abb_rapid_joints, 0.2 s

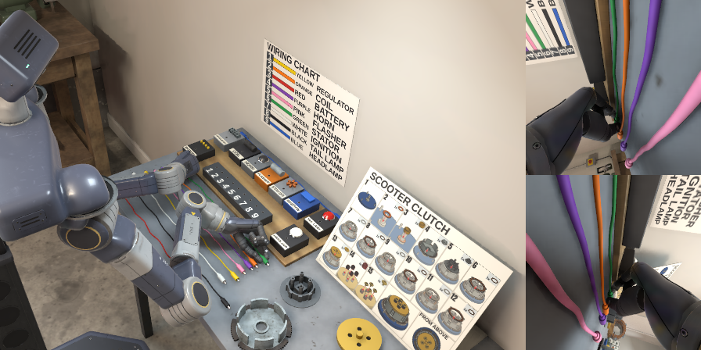R joints 32 36 -89 88 -29 -101 29, 502 -227 11, 4 -84 -55, 100 2 5, 0, tips 14 38 124, 16 59 126, 6 44 67, -10 40 59, -21 39 54. L joints -8 12 -22 89 -60 -83 10, 496 232 11, 2 84 -54, -100 -1 -4, 0, tips 14 -37 124, 16 -58 126, 6 -44 66, -10 -40 58, -21 -40 53. Torso joints 560. Base. Camera -101 -1022 1114, 46 62 -63, 82 -57 4
T_ROB_R: MoveAbsJ [31.7,36.5,-88.7,88.3,-29.1,-100.9,29.5], vmax, fine, tool0;
T_ROB_R: g_MoveTo 0.0;
T_ROB_R: Set_thumb [13.7,37.6,124.1];
T_ROB_R: Set_index [15.6,58.8,126.3];
T_ROB_R: Set_middle [6.4,44.0,66.7];
T_ROB_R: Set_ring [-9.7,39.9,59.1];
T_ROB_R: Set_little [-21.1,39.2,53.7];
T_ROB_L: MoveAbsJ [-7.6,11.7,-21.8,88.6,-59.7,-82.5,9.5], vmax, fine, tool0;
T_ROB_L: g_MoveTo 0.0;
T_ROB_L: Set_thumb [14.0,-36.9,124.2];
T_ROB_L: Set_index [15.8,-58.0,126.3];
T_ROB_L: Set_middle [6.4,-44.2,65.7];
T_ROB_L: Set_ring [-9.6,-40.4,58.4];
T_ROB_L: Set_little [-21.4,-40.3,53.1];
Set_torso [560.1];
Set_base [0.0,0.0,0.0];

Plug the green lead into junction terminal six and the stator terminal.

T_ROB_R: MoveAbsJ [32.1,37.0,-86.9,91.6,-27.7,-101.8,27.9], vmax, fine, tool0;
T_ROB_R: g_MoveTo 0.4;
T_ROB_R: Set_thumb [15.7,46.1,121.1];
T_ROB_R: Set_index [18.1,45.8,121.8];
T_ROB_R: Set_middle [6.4,43.9,63.7];
T_ROB_R: Set_ring [-9.7,41.0,57.0];
T_ROB_R: Set_little [-21.0,40.2,51.9];
T_ROB_L: MoveAbsJ [-7.6,12.5,-21.2,92.1,-57.0,-83.9,7.2], vmax, fine, tool0;
T_ROB_L: g_MoveTo 0.2;
T_ROB_L: Set_thumb [15.4,-46.4,121.2];
T_ROB_L: Set_index [17.9,-45.5,121.8];
T_ROB_L: Set_middle [6.4,-44.2,63.5];
T_ROB_L: Set_ring [-9.6,-41.1,57.2];
T_ROB_L: Set_little [-21.3,-40.9,51.7];
Set_base [0.0,-0.1,0.0];
